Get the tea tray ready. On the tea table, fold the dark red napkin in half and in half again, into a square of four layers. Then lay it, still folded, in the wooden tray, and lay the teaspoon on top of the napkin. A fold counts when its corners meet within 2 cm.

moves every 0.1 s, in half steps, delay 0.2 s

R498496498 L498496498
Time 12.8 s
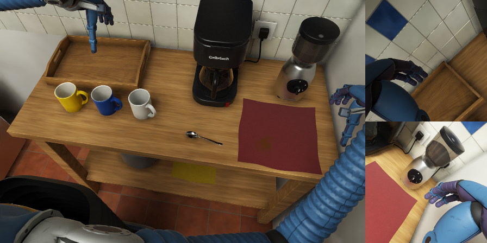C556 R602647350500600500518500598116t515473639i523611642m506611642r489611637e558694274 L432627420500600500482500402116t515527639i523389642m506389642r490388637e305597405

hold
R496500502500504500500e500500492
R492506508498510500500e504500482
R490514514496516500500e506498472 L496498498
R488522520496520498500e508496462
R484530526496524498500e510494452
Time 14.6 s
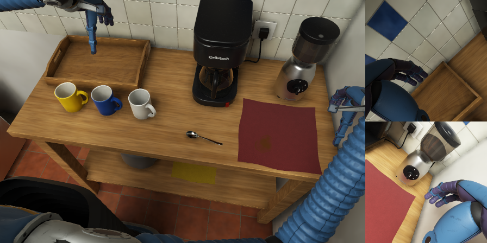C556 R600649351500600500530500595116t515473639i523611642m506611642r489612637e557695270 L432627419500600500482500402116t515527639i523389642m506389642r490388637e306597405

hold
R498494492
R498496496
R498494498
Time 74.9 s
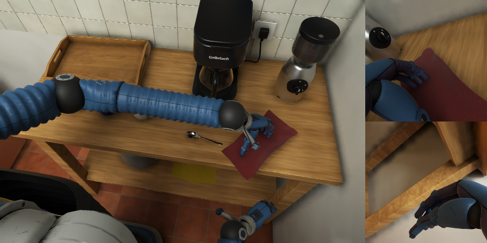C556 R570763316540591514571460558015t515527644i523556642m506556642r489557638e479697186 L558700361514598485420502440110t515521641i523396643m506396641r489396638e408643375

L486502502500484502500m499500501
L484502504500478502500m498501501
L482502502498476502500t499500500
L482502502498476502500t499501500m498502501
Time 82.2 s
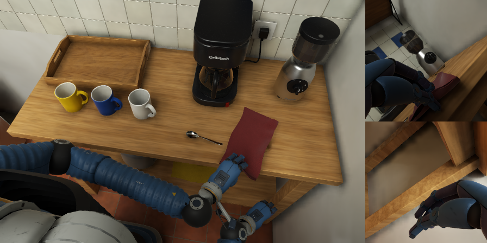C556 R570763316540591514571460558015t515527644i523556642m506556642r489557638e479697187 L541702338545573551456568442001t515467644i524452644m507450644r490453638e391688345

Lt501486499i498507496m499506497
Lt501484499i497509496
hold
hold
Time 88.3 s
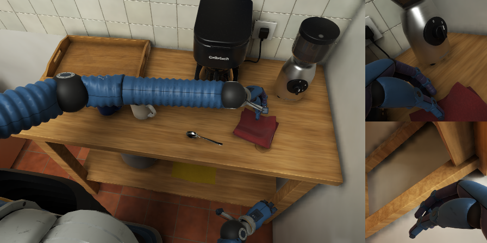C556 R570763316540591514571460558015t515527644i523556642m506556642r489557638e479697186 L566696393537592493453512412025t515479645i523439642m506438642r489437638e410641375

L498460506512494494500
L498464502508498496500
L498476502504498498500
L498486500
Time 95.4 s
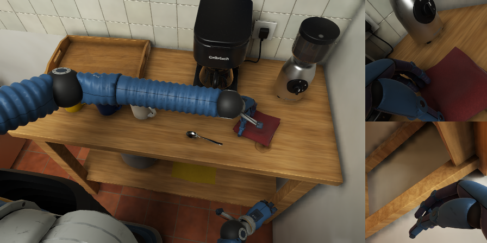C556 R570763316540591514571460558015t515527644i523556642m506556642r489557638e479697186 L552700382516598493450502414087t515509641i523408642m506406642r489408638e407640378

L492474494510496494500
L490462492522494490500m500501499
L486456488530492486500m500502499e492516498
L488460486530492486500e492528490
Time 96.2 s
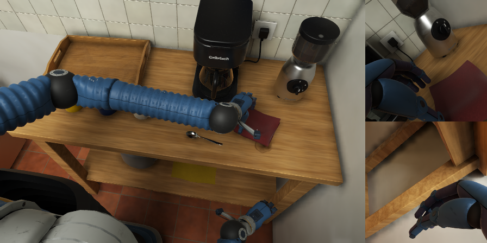C556 R570763316540591514571460558015t515527644i523556642m506556642r489557638e479697186 L550690381527595518457528414086t515509641i523408642m506408642r489408638e403643379

hold
hold
hold
L508496502498504498500t500497500i500503500m500503500r500503500
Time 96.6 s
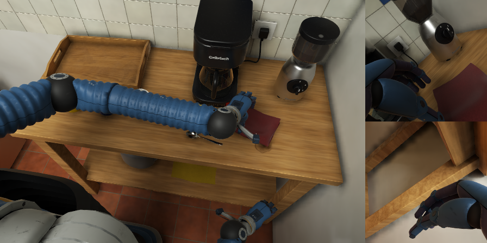C556 R570763316540591514571460558015t515527644i523556642m506556642r489557638e479697186 L549689381528593523458533415086t515509641i523408642m506408642r489408638e403645378

L524498504496508496500t500494501i500507500m500507500r500506500
L542498508492516492500t500491502i500505500m500509500r500505500
L556500513490520490500t500496501i500505500m500505500r500505500
L554510515490520490500t500496501i500505500m500504500r500505500e524496486
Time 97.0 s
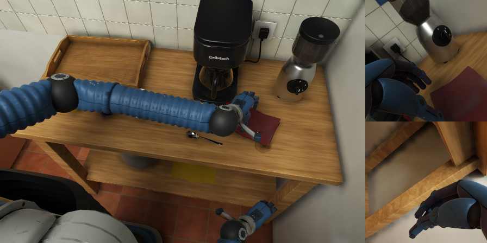C556 R570763316540591514571460558015t515527644i523556642m506556642r489557638e479697186 L553689382531593520455532416077t515505642i523413642m506413642r489412638e403645377

L544520510492516492500t500498500i500502500m500501500e522500484
L524524504496510494500t500493501i500503499m500502499e516506486
L508522500498506496500t500499500i500501500m500501500
L500516500t500498500i500503500m500502500
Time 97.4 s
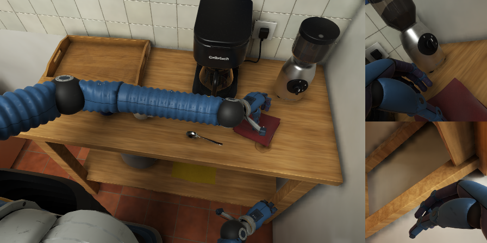C556 R570763316540591514571460558015t515527644i523556642m506556642r489557638e479697186 L564693384537592509447529421067t515500643i523417642m506418642r489417638e407645375

L498510500t500502499i500500501m500500501
hold
L498498498i500499500m500499500
hold
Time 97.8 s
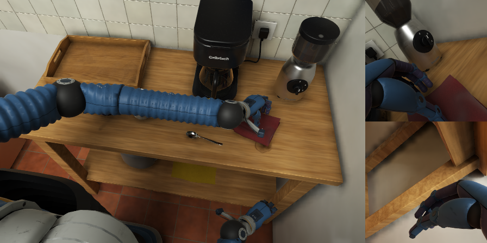C556 R570763316540591514571460558015t515527644i523556642m506556642r489557638e479697186 L565697384538592508446530422064t515498643i523419642m506419643r489418638e408646374

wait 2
L496498498
L498500498
L498502498
hold
L498502500
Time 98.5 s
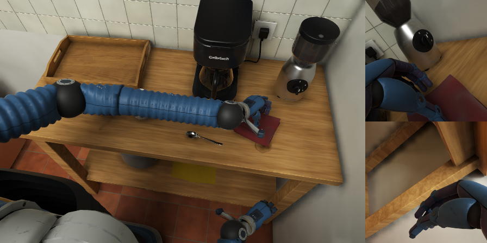C556 R570763316540591514571460558015t515527644i523556642m506556642r489557638e479697186 L565697384539592508446530422064t515497643i523419642m506418642r489418638e408647373

Lt499503500
hold
hold
Lt499503499
hold
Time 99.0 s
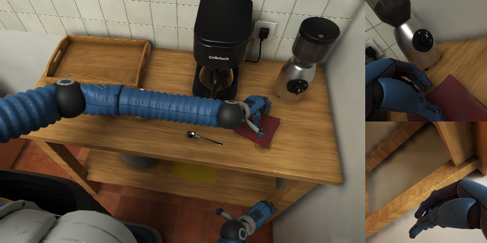C556 R570763316540591514571460558015t515527644i523556642m506556642r489557638e479697186 L565697384538592508445529421065t515498643i523419642m506418642r489418638e408647373

hold
L496500494
L494500486
L490500474
L486500460502500500500t499503499
L485500450
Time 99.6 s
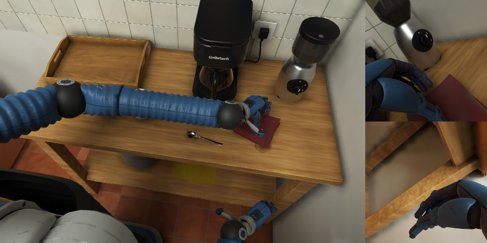C556 R570763316540591514571460558015t515527644i523556642m506556642r489557638e479697186 L565697383538592508445529421065t515498643i523419642m506418642r489418638e408647373

L483502446502502500500
L483502444t499503499
L481502444502502502500t499504499
L479502446502502502500
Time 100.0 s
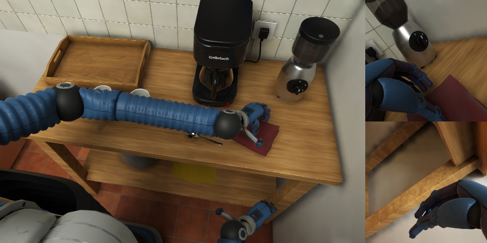C556 R570763316540591514571460558015t515527644i523556642m506556642r489557638e479697186 L562697374538592508445530422065t515498643i523419642m506418642r489418638e406651372

L477502448502502500500
L475502448502504500500t500505499
L473504448
L472504452502502502500
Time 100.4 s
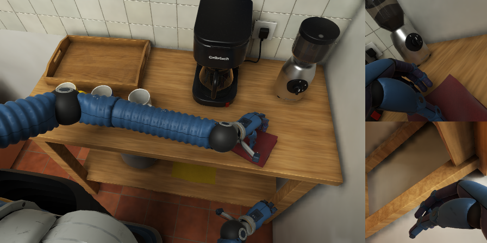C556 R570763316540591514571460558015t515527644i523556642m506556642r489557638e479697186 L558697364538592509444530423065t514498643i523419642m506418642r489418638e404654371

L472502454502502502500
L476502460
L482502472
L488502484
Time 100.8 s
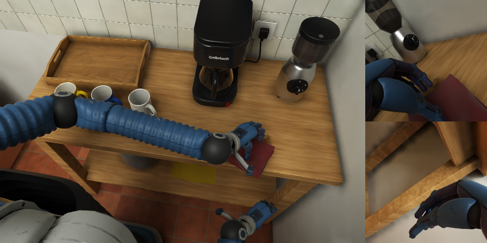C556 R570763316540591514571460558015t515527644i523556642m506556642r489557638e479697186 L553697354537592509442530424065t515498643i523419642m506418642r489418638e401658371

Lt499505498
L496504496
hold
hold
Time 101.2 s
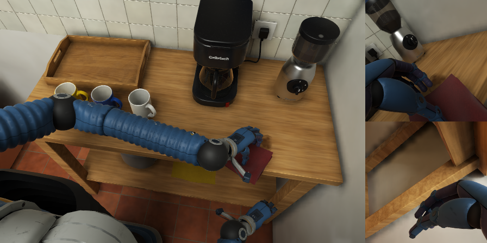C556 R570763316540591514571460558015t515527644i523556642m506556642r489557638e479697186 L551697350537593508442530425066t515499643i523419642m506418642r489418638e400659370

hold
L496488496504500498500t499501500r500503500e504508492
L492480490508500498500t500496501i500503500m500502500r500506500e500520484
L482470476514498496500t500498500i500501500r500501500e496534474
L470464458520494492500t500498501i500502500r500502499e492548464
L461474442526492490500t500493501i500505499m500503499r500504499e487570444
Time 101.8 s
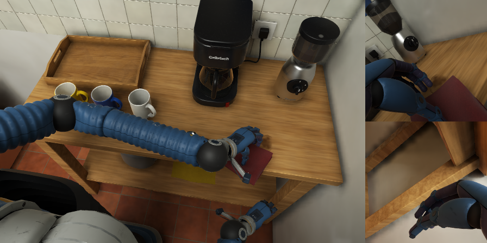C556 R570763316540591514571460558015t515527644i523556642m506556642r489557638e479697186 L550695350537592510442532425065t515499643i523419642m506418642r489421638e399661369

L455494434530492490500t500499500i500501500m500501500r500499500e481588426
L459518438532494490500t500501499e475594414
L469536450532494490500e473592410
L480554466530494490500e475574418
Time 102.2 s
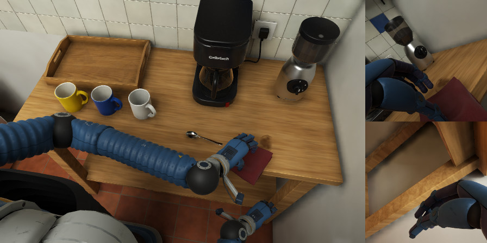C556 R570763316540591514571460558015t515527644i523556642m506556642r489557638e479697186 L543691340542587527447548429056t515493644i523423642m506422642r489424637e395675359

L490560482528494490500
L502550504524496492500
L512534520516498496500
L518516530508498498500e518490504
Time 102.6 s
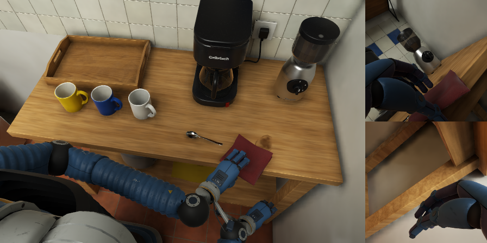C556 R570762316540591514571460558015t515527644i523556642m506556642r489557638e479697186 L539700334546576546454565439059t515495643i523421642m506421642r489420638e389689344

L518504530504498498500e524476518
L514498522e520478520
L508494514e514486510
L502496504500500500500
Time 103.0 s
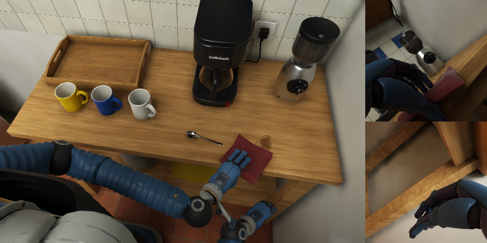C556 R570763316540591514571460558015t515527644i523556642m506556642r489557638e479697187 L542705340547571553457571444059t515495643i523421642m506421642r489420638e392687346

hold
L498496500
hold
hold
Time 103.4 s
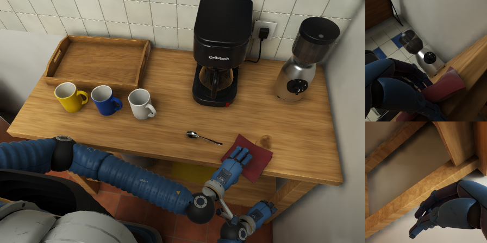C556 R570763316540591514571460558015t515527644i523556642m506556642r489557638e479697186 L544705342547570553457571444059t515495643i523421642m506421642r489420638e393686347

hold
L496490496502500498500t500498500i500502500m500502500r500502500
L496484494502500496500t500495501i500505500m500505500r500505500
L494476494504500494500i500505500m500505500r500505500e498510486
L494470494506500494500t500495501i500505500m500505500r500505500e498512486
L494466494508500494500t500496500i500505500m500505500r500505500e502504494
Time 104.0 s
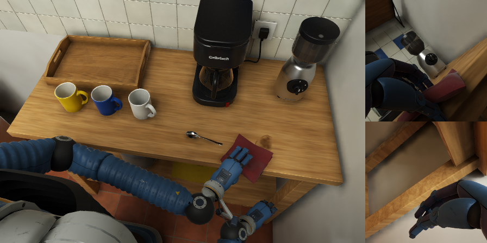C556 R570763316540591514571460558015t515527644i523556642m506556642r489557638e479697186 L543703341548569554458572445052t515492644i523425642m506424642r489424638e393686347

L494466496508498494500i500505500m500505500r500505500e506496500
L498470500508498494500t500497500i500505500m500505500r500505500
L500476500506500496500t500495500i500505500m500505500r500505500
L500486502504500496500i500505500m500505500r500505500
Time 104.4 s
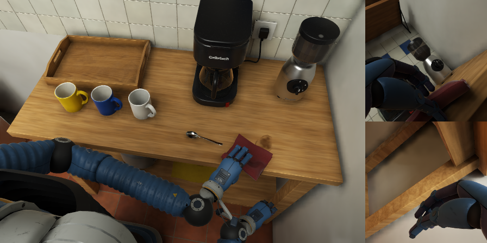C556 R570763316540591514571460558015t515527644i523556642m506556642r489557638e479697186 L543697341550564558462577449041t515487644i523431642m506431642r489430638e392687346

Lt500495500i500505500m500505500r500505500
Lt500495500i500505500m500505500r500506500
L498498498t500495500i500505500m500505500r500506500
L496502496t500495500i500505500m500505500r500506500
